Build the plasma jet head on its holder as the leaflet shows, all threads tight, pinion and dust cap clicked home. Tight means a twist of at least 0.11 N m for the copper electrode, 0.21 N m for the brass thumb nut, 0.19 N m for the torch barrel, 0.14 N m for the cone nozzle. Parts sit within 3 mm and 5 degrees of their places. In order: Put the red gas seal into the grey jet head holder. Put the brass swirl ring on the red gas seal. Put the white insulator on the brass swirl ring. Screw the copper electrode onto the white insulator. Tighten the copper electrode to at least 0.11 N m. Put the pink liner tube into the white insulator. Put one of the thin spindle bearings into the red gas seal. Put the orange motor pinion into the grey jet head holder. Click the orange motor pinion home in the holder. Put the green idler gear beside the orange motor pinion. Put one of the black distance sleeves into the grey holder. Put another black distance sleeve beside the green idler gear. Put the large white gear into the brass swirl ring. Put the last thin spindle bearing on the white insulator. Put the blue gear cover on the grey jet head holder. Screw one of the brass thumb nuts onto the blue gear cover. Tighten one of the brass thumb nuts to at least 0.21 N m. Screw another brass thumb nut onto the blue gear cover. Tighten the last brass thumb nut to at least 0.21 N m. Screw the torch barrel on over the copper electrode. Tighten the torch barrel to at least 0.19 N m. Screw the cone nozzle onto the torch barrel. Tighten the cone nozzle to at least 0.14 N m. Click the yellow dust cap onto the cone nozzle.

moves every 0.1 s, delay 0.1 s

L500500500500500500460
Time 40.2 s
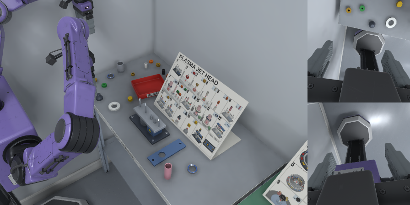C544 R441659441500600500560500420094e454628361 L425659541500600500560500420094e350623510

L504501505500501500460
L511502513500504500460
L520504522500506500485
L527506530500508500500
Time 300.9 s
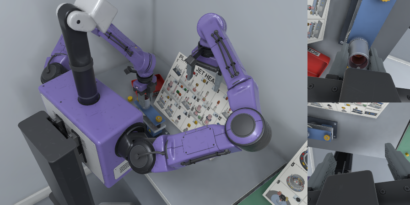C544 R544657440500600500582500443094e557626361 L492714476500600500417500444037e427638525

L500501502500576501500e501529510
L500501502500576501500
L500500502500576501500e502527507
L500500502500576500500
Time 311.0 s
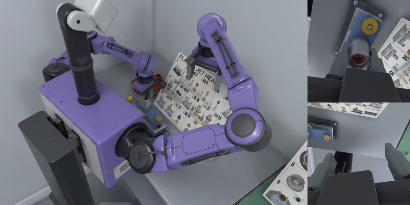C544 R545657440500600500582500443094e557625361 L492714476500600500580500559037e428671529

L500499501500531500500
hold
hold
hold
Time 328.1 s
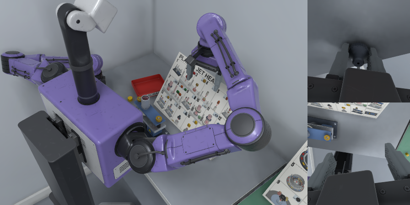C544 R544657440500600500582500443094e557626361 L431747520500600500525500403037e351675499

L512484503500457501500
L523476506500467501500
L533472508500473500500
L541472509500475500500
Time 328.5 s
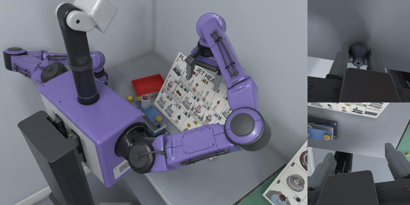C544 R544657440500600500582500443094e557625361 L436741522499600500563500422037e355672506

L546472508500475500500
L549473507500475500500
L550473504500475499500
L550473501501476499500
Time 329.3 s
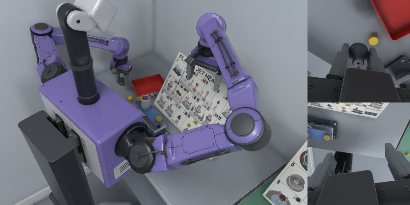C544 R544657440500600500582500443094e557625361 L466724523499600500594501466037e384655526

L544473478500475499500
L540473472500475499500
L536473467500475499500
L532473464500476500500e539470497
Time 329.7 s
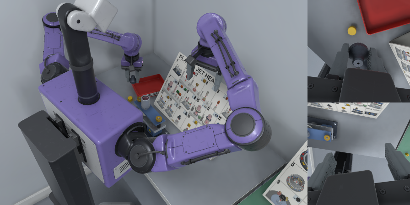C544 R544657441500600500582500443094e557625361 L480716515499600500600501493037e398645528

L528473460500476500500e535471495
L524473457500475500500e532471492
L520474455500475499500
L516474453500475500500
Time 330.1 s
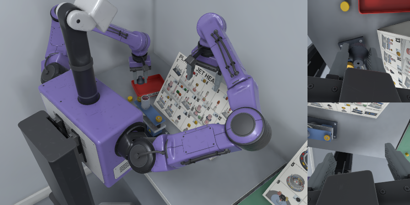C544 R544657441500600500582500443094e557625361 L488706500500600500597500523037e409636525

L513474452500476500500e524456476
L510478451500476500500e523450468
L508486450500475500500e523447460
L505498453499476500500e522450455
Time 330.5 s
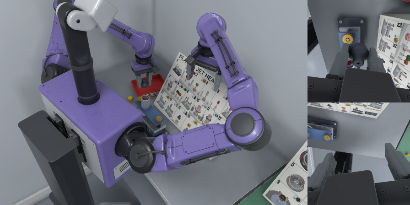C544 R544657440500600500582500443094e557625361 L492700485499600500588500548037e417621517

L503509461499479500500e522454452
L501514474500484499500e518465459
L500511487500490499500e511478473
L500506495e505490487
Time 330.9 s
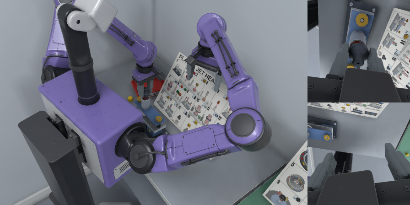C544 R545657440500600500582500443094e557625361 L492703476500600500579500561037e423609504

hold
hold
hold
hold
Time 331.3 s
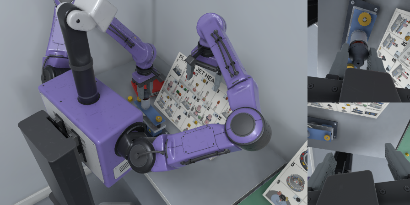C544 R544657441500600500582500443094e557625361 L492704476500600500578500563037e424608502

L500502500
L500505500e503497494
L500507500e505495492
L500507500500503500500e505494490
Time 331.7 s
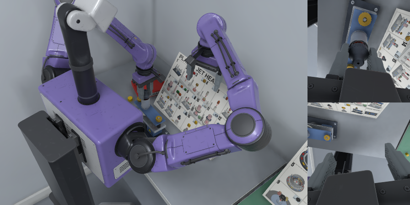C544 R544657440500600500582500443094e557625361 L492705476500600500578500563037e425607501

L500505500500522500500e504498496
L500503500500544500500e501507509
L500501499500561500500
L500501499500569500500e498526531
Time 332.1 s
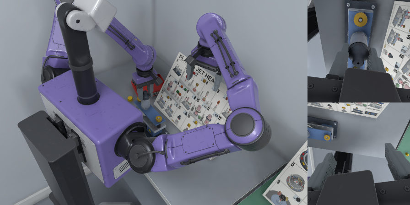C544 R544657440500600500582500443094e557625361 L492706476500600500597500522037e425608502

L500501499500572500500
L500501500499573500500e499533533
L500501500499574500500
L500501500499574500500e500534529
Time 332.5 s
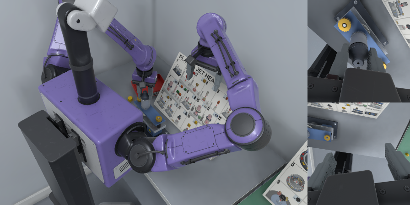C544 R544657440500600500582500443094e557625361 L492706476500600500584500446037e424617512

L500501500500574500500
L500501500500574500500e502534523
L500501500500574500500
L500501500500574500500e501533519
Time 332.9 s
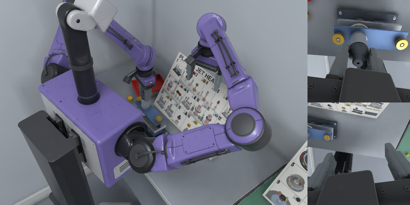C544 R544657440500600500582500443094e557625361 L492706476500600500529500404037e425627519

L500501500500574500500
L500501500500574500500e503531514
L500501500500574500500
L500501500500574500500e503531512
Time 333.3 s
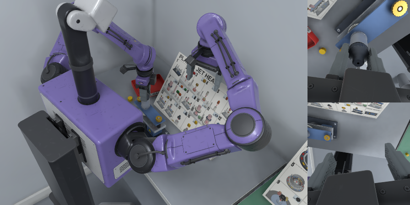C544 R544657440500600500582500443094e557626361 L492706476500600500451500413037e425636524

L500501500500574500500
L500501500500574500500e504530509
L500501500500573500500
L500501500500573500500e505529506
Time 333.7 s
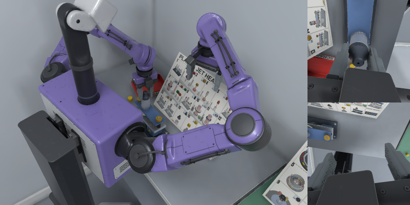C544 R544657440500600500582500443094e557625361 L492706476500600500403500475037e426645527

L500501500500574500500
L500501500500574500500e504530505
L500501500500574500500
L500501500500574500500e505531503
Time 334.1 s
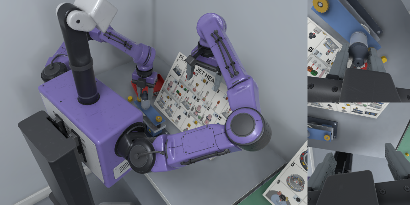C544 R544657440500600500582500443094e557626361 L492706476500600500420500561037e427653529

L500501500500574500500
L500501500500574500500
L500501500500574500500e505528501
L500501500500574500500
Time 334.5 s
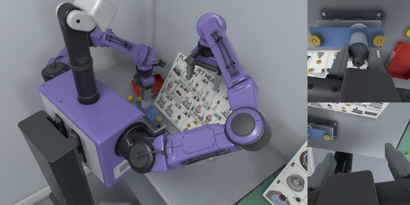C544 R544657440500600500582500443094e557625361 L492706476500600500489500599037e428662529

L500501500500573500500e507531497
L500501500500573500500
L500501500500574500500
L500501500500570500500e506529495
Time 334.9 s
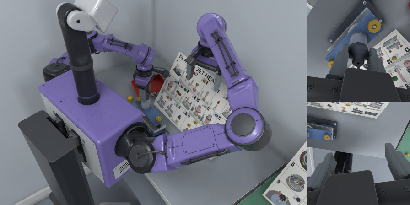C544 R544657440500600500582500443094e557625361 L492706476500600500555500583037e430671529

L500501500500552500500
hold
L500501500500513500500
hold
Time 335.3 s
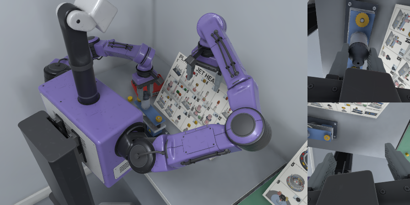C544 R544657440500600500582500443094e557625361 L492706476500600500586500551037e431676528

hold
hold
L500501500500499500511
hold
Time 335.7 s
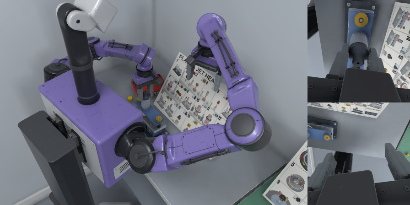C544 R544657440500600500582500443094e557625361 L492706476500600500587500550048e431677528

hold
L500500500500500500500
L500500500500496500500
L500500500500477500500
L500500500500455500500e497482503
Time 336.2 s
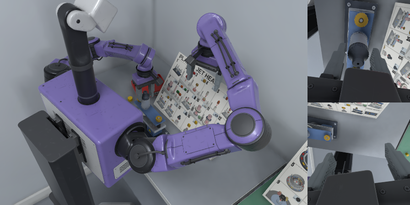C544 R544657440500600500582500443094e557625361 L492706476500600500585500552048e431676528

L500499500500437500500
L500499500500429500500e496473503
L500499500500426500500
L500500500500425500500e496472501
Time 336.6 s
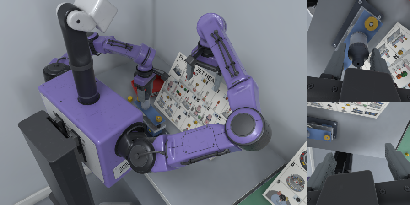C544 R544657440500600500582500443094e557626361 L492706476500600500536500593048e429668529

L500500500500424500500
L500500500500424500500e495473500
L500499500500424500500
L499499500500424500500e495473498
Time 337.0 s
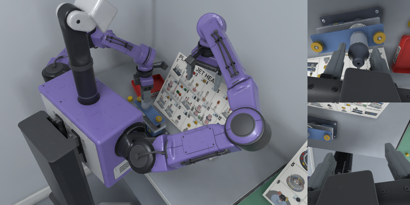C544 R544657440500600500582500443094e557625361 L492707476500600500456500590048e428659529

L500499500501424500500
L500500500501424500500e497472496
L500500500501424500500
L500500500500424500500e496474495
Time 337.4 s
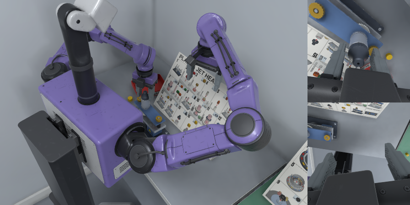C544 R544657440500600500582500443094e557625361 L492706476500600500404500528048e427649528

L500499500500424500500
L500499500500424500500e497474493
L500499500500424500500
L500500500500424500500e497473490
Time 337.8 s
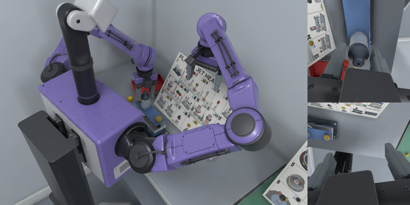C544 R544657440500600500582500443094e557625361 L492706476500600500414500448048e426641526

L500500500500425500500
L500500500500425500500e498472487
L500499500500424500500e498472486
L500499500500424500500
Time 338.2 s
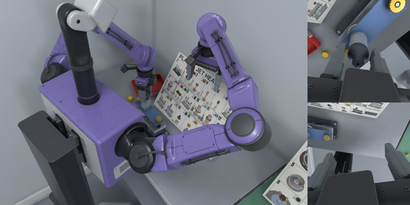C544 R544657440500600500582500443094e557625361 L492707476500600500480500402048e425631522

L500499500500424500500e499471482
L500499500501424500500
L500500500500424500500e499470479
L500500500500424500500
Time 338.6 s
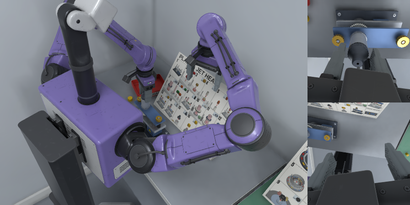C544 R544657440500600500582500443094e557625361 L492706476500600500559500419048e425622516

L500500500500424500500e500471475
L500499501500425500500
L500499501501424500500e501471468
L500499500501424500500
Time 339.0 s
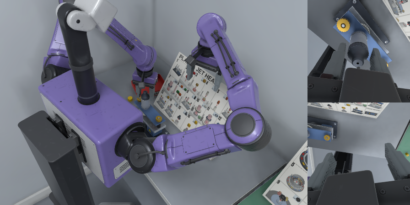C544 R544657440500600500582500443094e557625361 L492707476500600500599500489048e425612507

L500500500501424500500
L500500500500428500500e505467447
L500499500500447499500
hold
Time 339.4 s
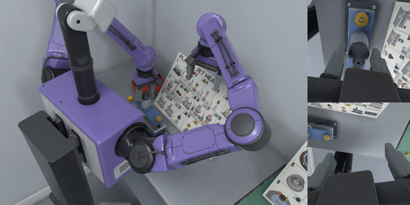C544 R544657440500600500582500443094e557626361 L492707476499600500577501564048e427602492

L500499501
L500500501500496500500
hold
hold
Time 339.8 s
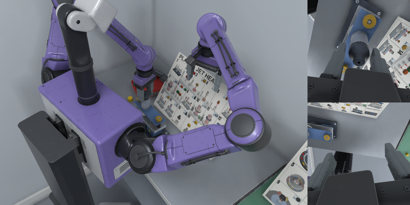C544 R544657440500600500582500443094e557626361 L492706476500600500564500577048e427601489

L500500500500500500460
L500500500500500500460
L500500500500500500460
L500500500500500500490
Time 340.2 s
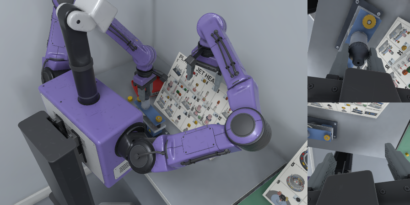C544 R544657440500600500582500443094e557626361 L492706476500600500564500577036e427601489

L500500500500504500490
L500500500500523500490
L499500500500546500500
L499500500500563500500e496520536
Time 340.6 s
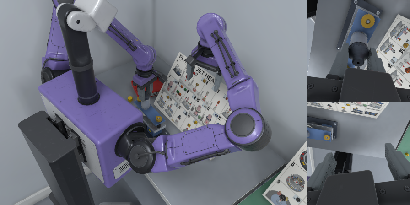C544 R544657440500600500582500443094e557626361 L492706476500600500578500563036e426602492

L500500500500571500500
L500500500500574500500e496529542
L500500500499575500500
L500500500499576500500e497532538
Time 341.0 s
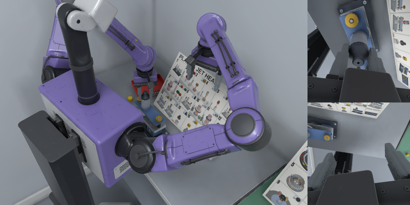C544 R544657440500600500582500443094e557626361 L492706476500600500598500479036e425610504

L500500500499576500500
L500500500499575500500e499533531
L500500500499575500500
L501500500500575500500e500534526
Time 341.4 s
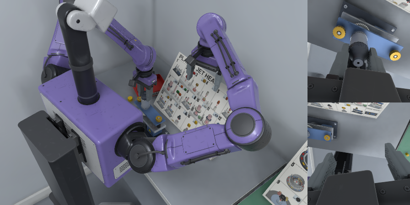C544 R544657440500600500582500443094e557625361 L492706476500600500550500414036e425620514

L501500500500576500500
L501500500500576500500e501533521
L501500500500576500500
L501500500500576500500e502531516
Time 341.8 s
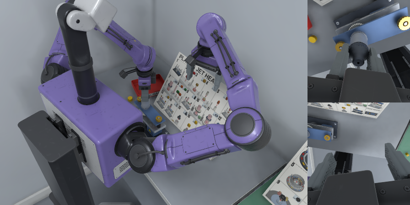C544 R544657441500600500582500443094e557625361 L492706476500600500480500402036e425630521

L501500500500576500500
L501500500500576500500e503531513
L501500499500576501500
L500500499500575501500e504530510
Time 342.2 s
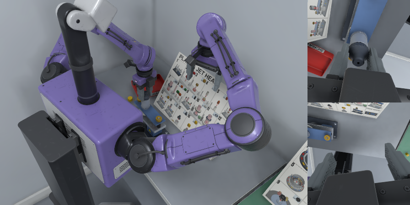C544 R544657440500600500582500443094e557625361 L492706476500600500414500448036e425639525

L500500499500575500500
L500500499500576500500e503530508
L500500499500576500500
L500500499500576501500e504528506
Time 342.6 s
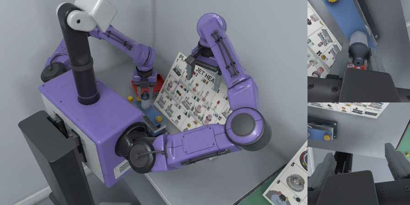C544 R544657441500600500582500443094e557625361 L492706476500600500404500528036e426648528

L500500499500576501500
L500500499500576501500e504528504
L499500499500576501500
L499500499500576501500e505530502
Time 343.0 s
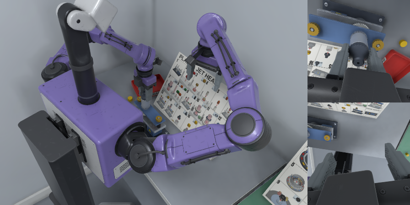C544 R544657440500600500582500443094e557626361 L493706476500600500456500590036e427657529

L499500500500576501500
L499500500500576500500e504531500
L499500500500576500500
L499500500500576500500e506530497
